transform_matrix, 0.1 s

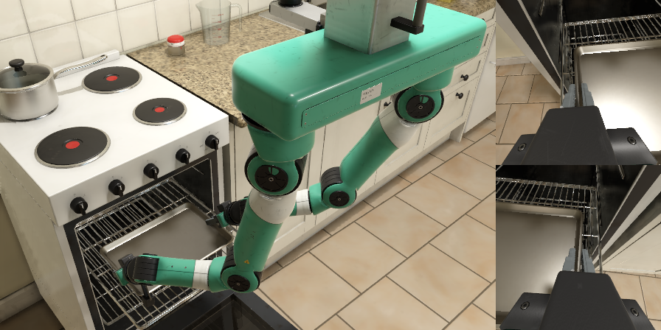R 425 79 607, 74 6 -67, 7 -100 -1, 12. L 409 396 609, 74 4 -67, 7 -100 1, 12. Base. Camera -530 674 1643, 64 -49 -59, -61 -79 0
right matrix: 0.666 0.069 0.743 0.425 0.039 -0.998 0.057 0.079 0.745 -0.009 -0.667 0.607; gripper: 0.012
left matrix: 0.664 0.069 0.745 0.409 0.055 -0.998 0.044 0.396 0.746 0.012 -0.666 0.609; gripper: 0.012
base: 0.000 0.000 0.000

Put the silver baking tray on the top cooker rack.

right matrix: 0.665 0.072 0.743 0.426 0.051 -0.997 0.051 0.078 0.745 0.004 -0.667 0.605; gripper: 0.000
left matrix: 0.664 0.075 0.744 0.409 0.050 -0.997 0.056 0.394 0.746 0.000 -0.666 0.605; gripper: 0.000
